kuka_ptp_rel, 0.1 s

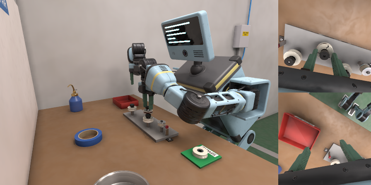R joints 145 45 -69 111 -63 115 -150, 425 -214 1012, 0 0 -100, -71 70 0, 80. L joints 127 8 -64 93 92 -116 95, 473 -2 933, 1 0 -100, -15 99 0, 38. Torso joints 249. Base. Camera 843 721 1223, -39 -88 -26, -91 41 -3

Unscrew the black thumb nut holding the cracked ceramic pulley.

L: PTP_REL {A1 0.07, A2 -0.08, A3 -0.10, A4 -0.36, A5 0.07, A6 -0.02, A7 -6.79}
